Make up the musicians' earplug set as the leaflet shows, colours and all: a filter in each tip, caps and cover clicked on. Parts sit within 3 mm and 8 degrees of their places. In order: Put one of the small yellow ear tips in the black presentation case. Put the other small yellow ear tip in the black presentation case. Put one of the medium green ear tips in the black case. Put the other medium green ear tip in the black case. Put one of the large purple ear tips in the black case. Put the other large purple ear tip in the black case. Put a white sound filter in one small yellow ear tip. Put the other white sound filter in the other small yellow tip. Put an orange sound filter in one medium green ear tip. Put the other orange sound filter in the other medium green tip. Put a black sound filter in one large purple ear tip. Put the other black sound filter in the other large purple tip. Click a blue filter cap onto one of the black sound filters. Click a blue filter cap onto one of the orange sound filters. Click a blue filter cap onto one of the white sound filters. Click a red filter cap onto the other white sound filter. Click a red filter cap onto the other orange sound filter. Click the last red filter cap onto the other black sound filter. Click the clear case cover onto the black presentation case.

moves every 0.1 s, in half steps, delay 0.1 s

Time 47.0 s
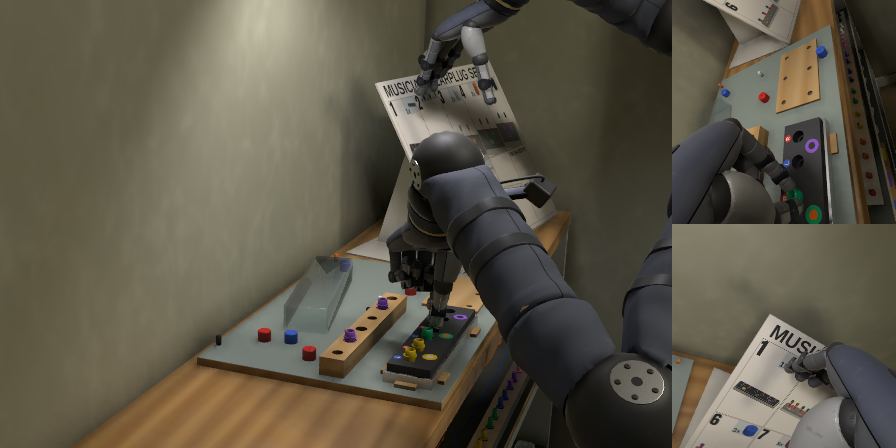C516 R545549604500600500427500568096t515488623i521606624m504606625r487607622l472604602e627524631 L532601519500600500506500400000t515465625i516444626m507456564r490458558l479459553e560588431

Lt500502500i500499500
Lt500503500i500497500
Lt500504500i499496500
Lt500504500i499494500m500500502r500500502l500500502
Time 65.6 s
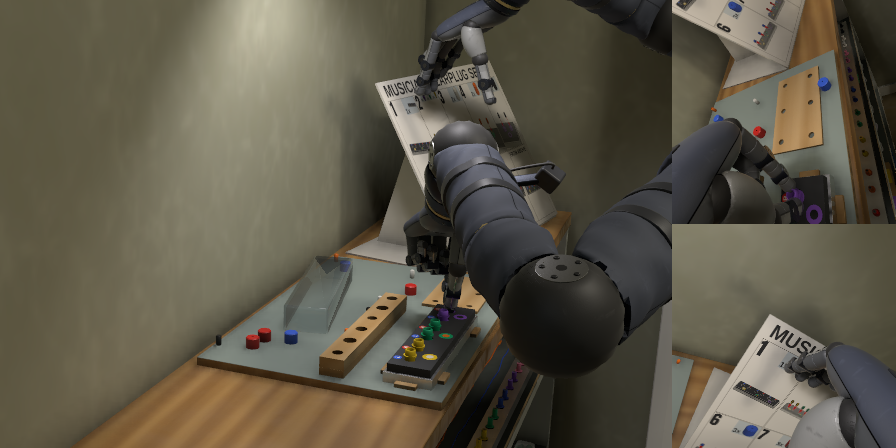C516 R545549604500600500427500568096t515488623i521606624m504606625r487607622l472604602e627524631 L538601534500600500506500400000t515465624i516444626m507455564r490458557l478459552e546569433

hold
Lt501495499i501505499
Lt500499500i500501500
Lt500501500i500499500
Lt500502500i500498500
Lt500504500i499497500
Li499497500
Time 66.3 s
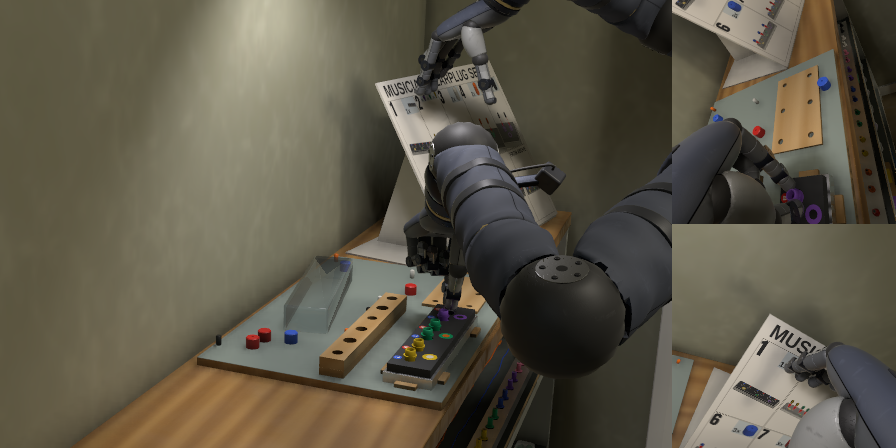C516 R545549604500600500427500568096t515488623i521606624m504606625r487607622l472604602e627524631 L538602534500600500506500400003t515466624i516442626m507455564r490458557l478459552e546569433

Li499497500
Lt500500499
Lt500499500i500497500
Li500498499
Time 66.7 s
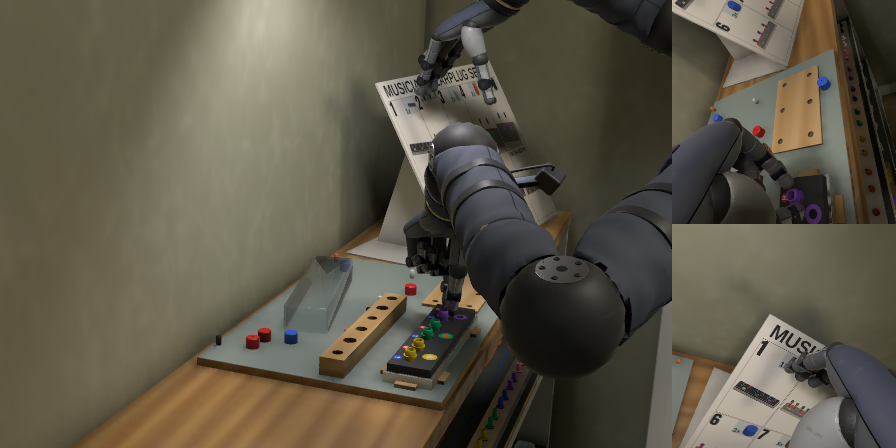C516 R545549604500600500427500568096t515488623i521606624m504606625r487607622l472604602e627524631 L538602534500600500506500400007t515469624i515440626m507455564r490458557l478459552e546569433

hold
Li500499500m500500502r500501502l500501501
Lr500500503l500500503
Lm500502505r500501504l500502505
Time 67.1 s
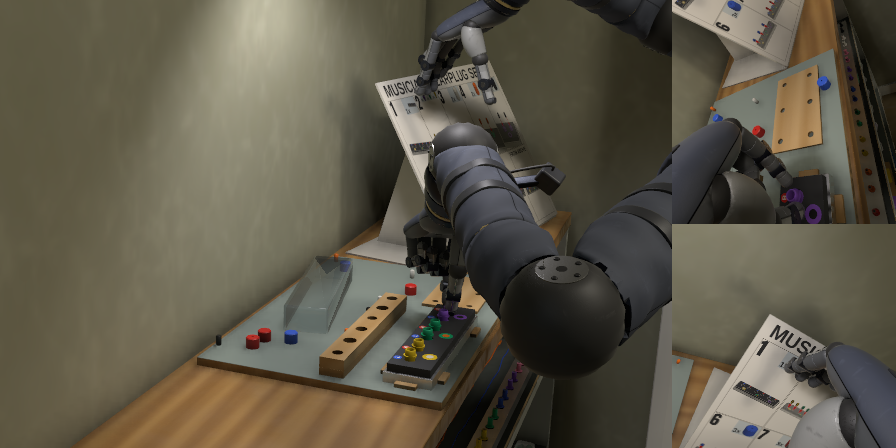C516 R545549604500600500427500568096t515488623i521606624m504606625r487607622l472604602e627524631 L538602534500600500506500400007t515469625i516437625m507455565r490459558l478459552e546569433

Lm500501504l500501503
L500498500r500500502l500500503
L500488500m500500502r500500502l501500502
L500478500m500500502
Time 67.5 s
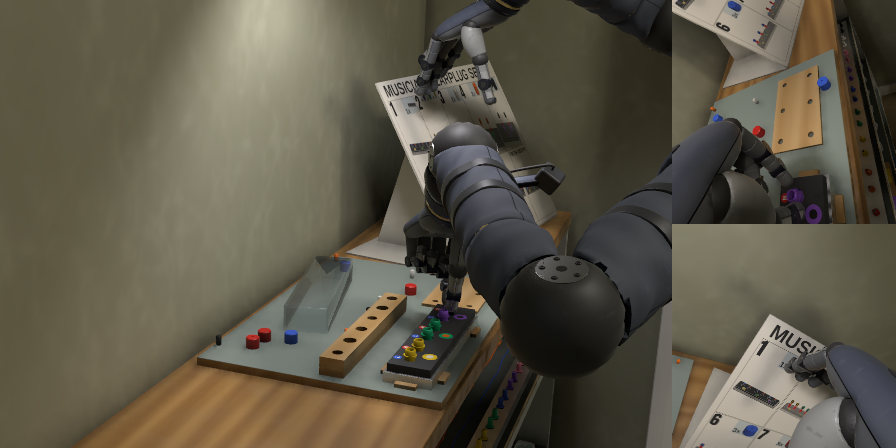C516 R545549604500600500427500568096t515488623i521606624m504606625r487607622l472604602e627524631 L538601534500600500506500400007t515469625i516437626m507456569r490459562l478460557e546569433

L500472502r500500502l500500501
L500474510m499500502r500500502l500500501
L496484522m499500502e476484518
L495494532m500500502r500500502e475518535
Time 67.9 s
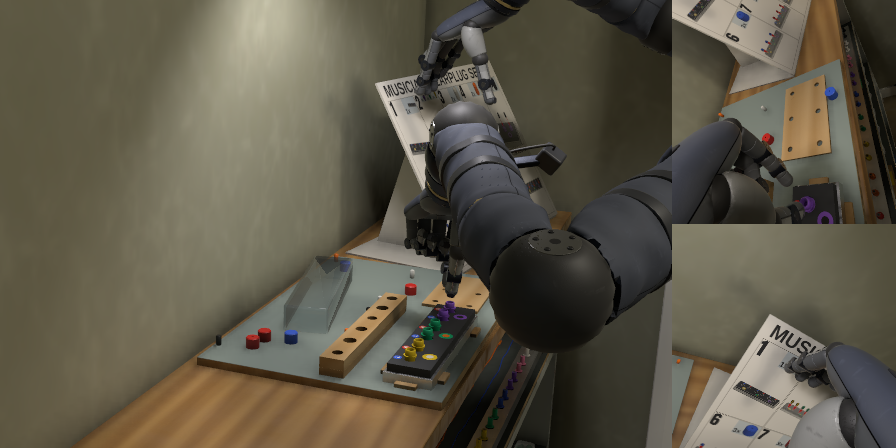C516 R545549604500600500427500568096t515488623i521606624m504606625r487607622l472604602e627524631 L537596536500600500506500400007t515469625i516437626m506457572r490459564l478460558e544564434

L493498540502500500500m500500502l500501501e473550551
L493500546i500501500e473562561
L493500550502500500500
L491498554
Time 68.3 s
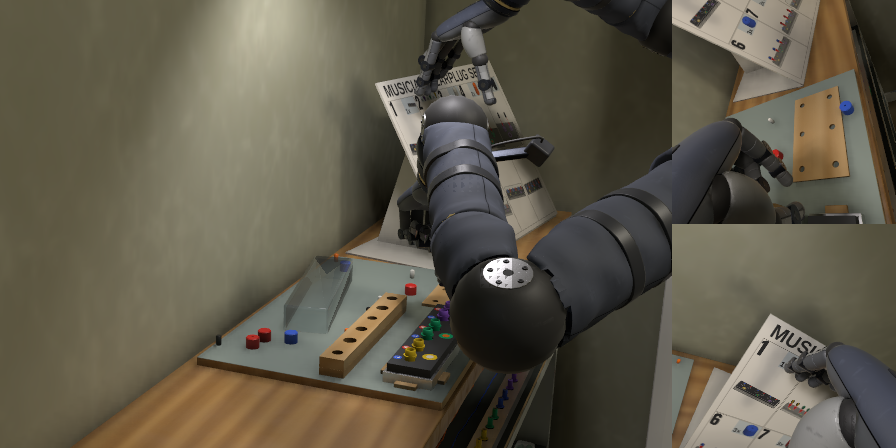C516 R545549604500600500427500568096t515488623i521606624m504606625r487607622l472604602e627525631 L536596545500600501506501400006t515469625i516438626m506457574r490459566l478461559e538573444

L493502556502500500500
L493502556t500499500i500501500
L493502554502500502500
L491500554504500502500t500498500i500502500
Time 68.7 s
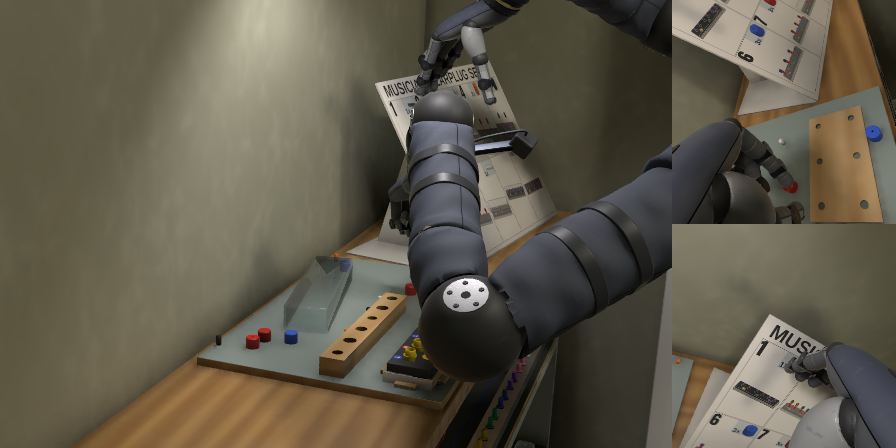C516 R545549604500600500427500568096t515488623i521606624m504606625r487607622l472604602e627525631 L534596557500600502506502400006t515468625i516438626m506457574r490459566l478461559e533582459

L491500554t500499500i500501500
L493500554
L495500552504500500500
L493500548
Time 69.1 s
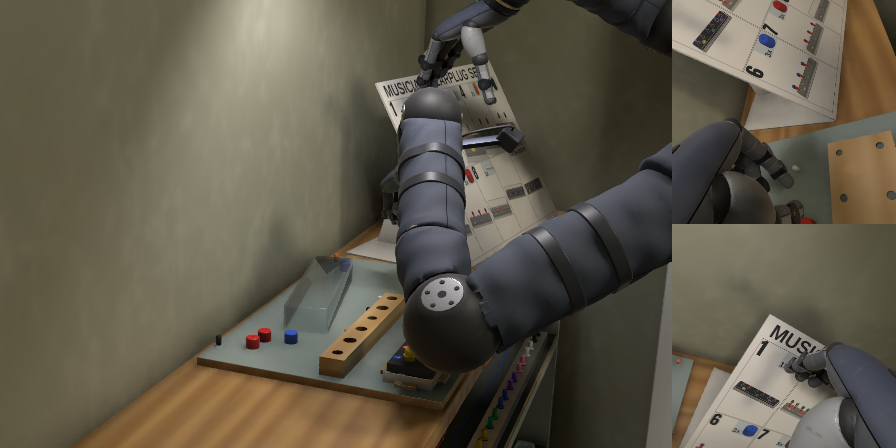C516 R545549604500600500427500568096t515488623i521606624m504606625r487607622l472604602e627525631 L532596570500600503506503400004t515467625i516440626m506457574r490459566l478461559e531586473

L493500544
L495502538502500502500
L497512526
L498522514
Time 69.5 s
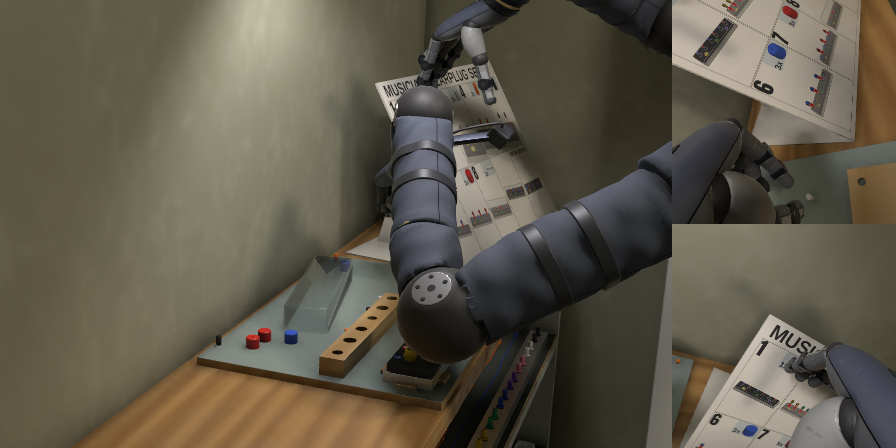C516 R545549604500600500427500568096t515488623i521606624m504606625r487607622l472604602e627525631 L531597579499600505506505400004t515467625i516440626m506457574r490459566l478461559e530588482

L500524504
L500522500
L500512500
L500504500
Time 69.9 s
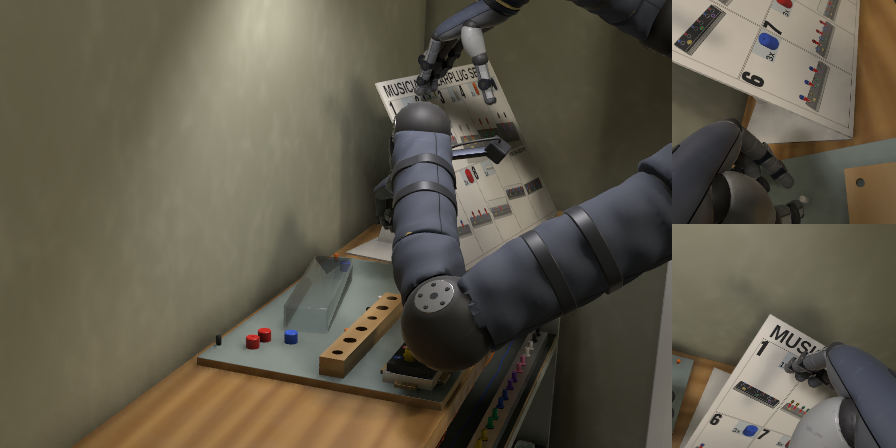C516 R545549604500600500427500568096t515488623i521606624m504606625r487607622l472604602e627525631 L530602580499600505506505400004t515467625i516440626m506457574r490459566l478461559e531590483

hold
hold
L500504500
L500510500
L500516500
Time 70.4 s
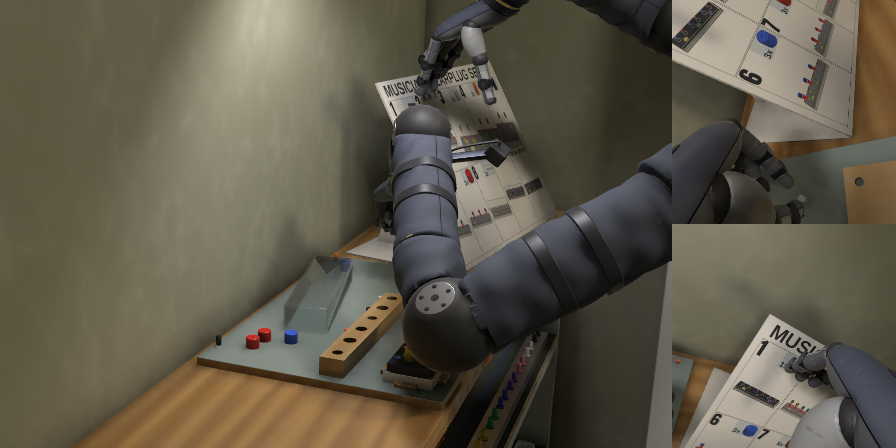C516 R545549604500600500427500568096t515488623i521606624m504606625r487607622l472604602e627525631 L530603580499600505506505400004t515467625i516440626m506457574r490459566l478461559e531590482

L500518500
L500516500
L502512500
L502508500
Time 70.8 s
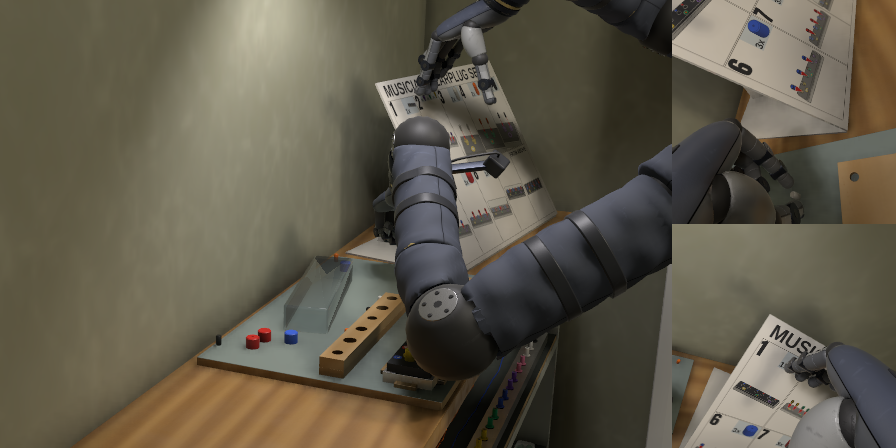C516 R545549604500600500427500568096t515488623i521606624m504606625r487607622l472604602e627525631 L530606580499600505506505400004t515467625i516440626m506457574r490459566l478461559e532592481

hold
hold
L498500500
L498500502t500496500i500505500
Lt500495500
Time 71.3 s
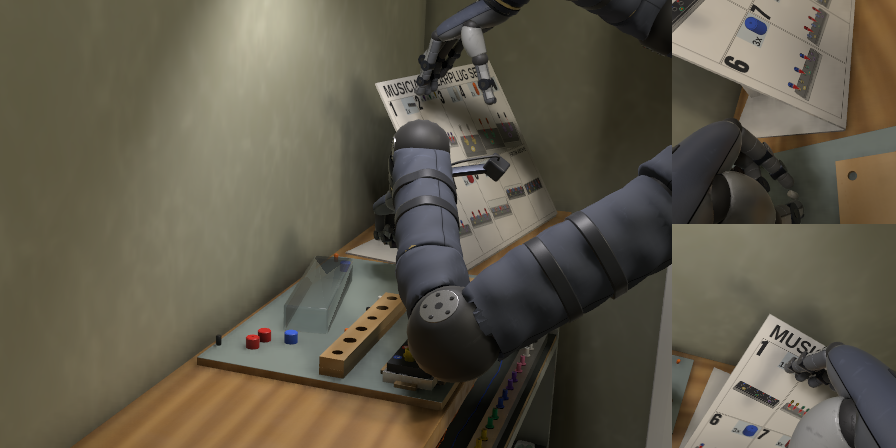C516 R545549604500600500427500568096t515488623i521606624m504606625r487607622l472604602e627525631 L530607580499600505506505400004t515467625i516440626m506457574r490459566l478461559e532592481

Lt500495500i501506500
Lt500495500i501506500
Lt500499499i500504499
Lt501494498i501506498m500500499r500500499l501500499
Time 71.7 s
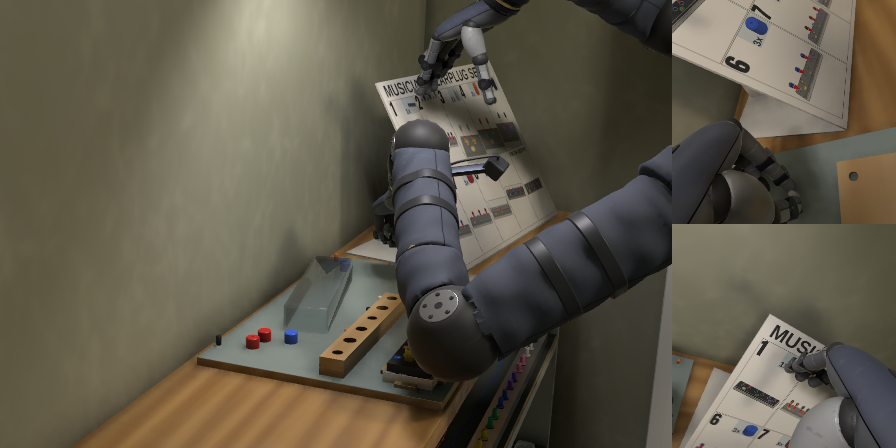C516 R545549604500600500427500568096t515488623i521606624m504606625r487607622l472604602e627525631 L530607580499600505506505400000t515463625i516445626m506457574r490459566l478461559e532592481

Lt501493497i501506497m500500497r500500497l501500497
Lt501491498i501506498
Lt501492498m500500497r500500497
L500498500t501493498m500500497r500500497l500500498
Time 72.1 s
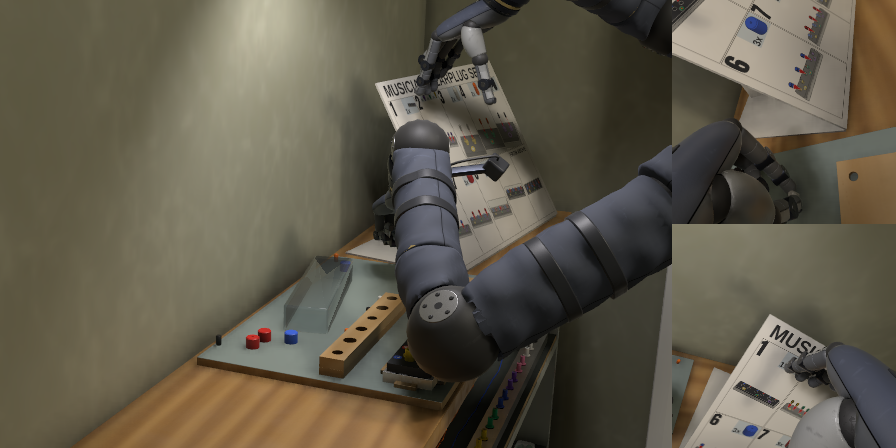C516 R545549604500600500427500568096t515488623i521606624m504606625r487607622l472604602e627525631 L530607580499600505506505400000t515462624i516445626m506457571r490459563l479461557e532592481

L500488500
L500478500m500500497r499499497l500499498
L502474500
L500470500
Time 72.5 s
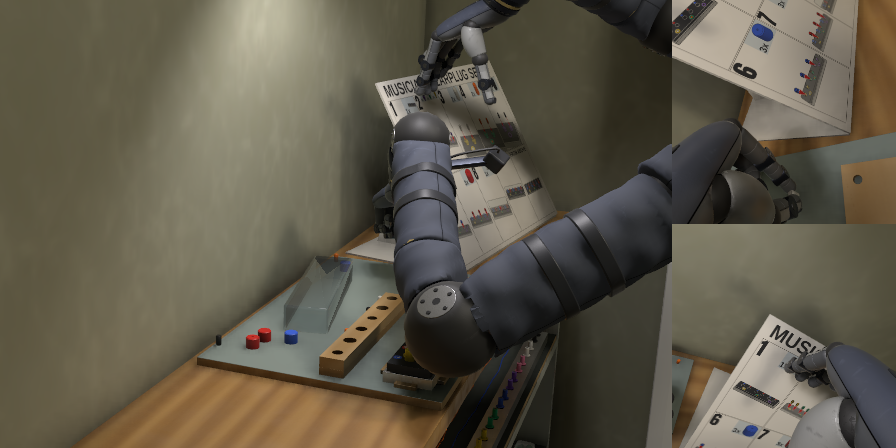C516 R545549604500600500427500568096t515488623i521606624m504606625r487607622l472604602e627525631 L530604580499600505506505400000t515462624i516445626m506457568r490459560l479460555e532591482

L500466500
L500466496
L500474486
L497484474
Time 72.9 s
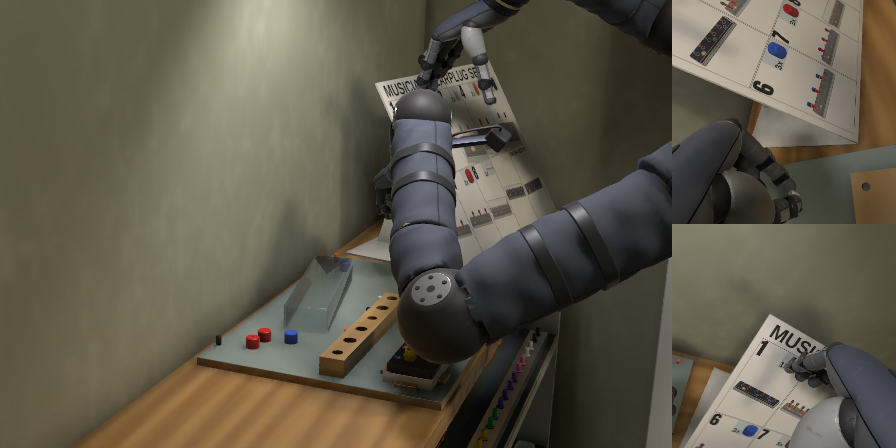C516 R545549604500600500427500568096t515488623i521606624m504606625r487607622l472604602e627525631 L530597580499600505506505400000t515462624i516445626m506457567r490459559l479460554e530588484

L497492462
L497496454
L497498448
L497500446
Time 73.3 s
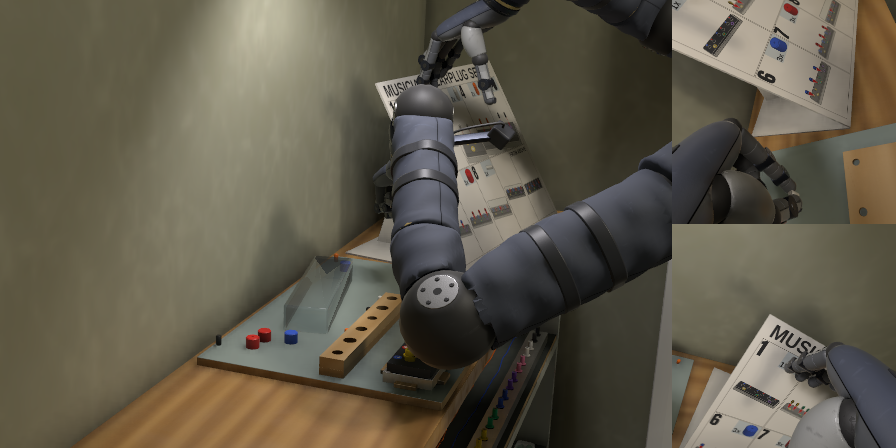C516 R545549604500600500427500568096t515488623i521606624m504606625r487607622l472604602e627525631 L530595571499600505506505400000t515462624i516445626m506457567r490459559l479460554e530586476

L495500446
L493500446
L493500444
L495500442
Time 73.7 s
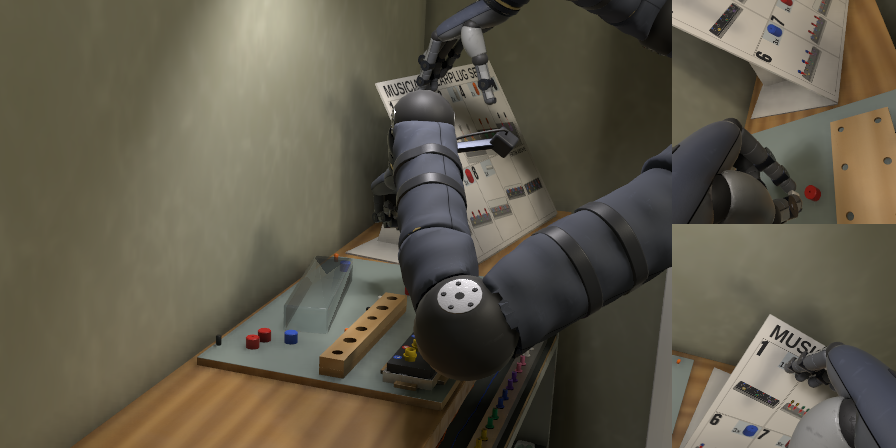C516 R545549604500600500427500568096t515488623i521606624m504606625r487607622l472604602e627525631 L528595559499600505506505400000t515462624i516445626m506457567r490459559l479460554e532583462

L497498440
L495500440
L495500440
L495500440500500498500e533430425
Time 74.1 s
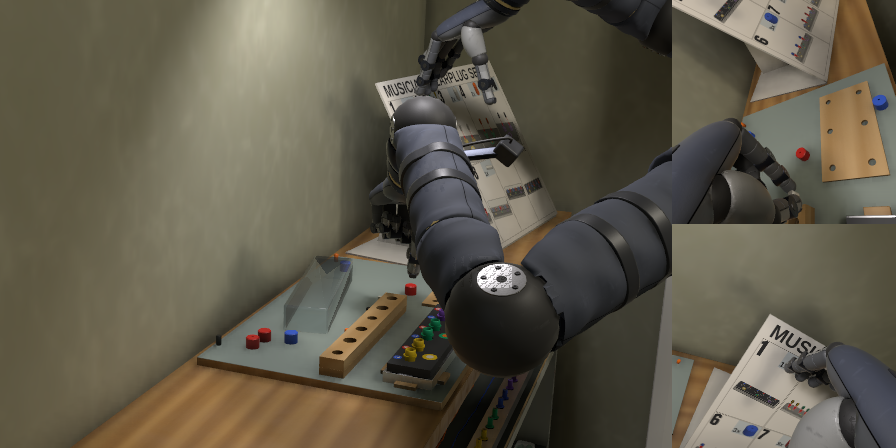C516 R545549604500600500427500568096t515488623i521606624m504606625r487607622l472604602e627525631 L527595545499600505506505400000t515462624i516445626m506457567r490459559l479460554e537575446

L497498448e533452443
L497500456e531502465
L497502456
L495500448
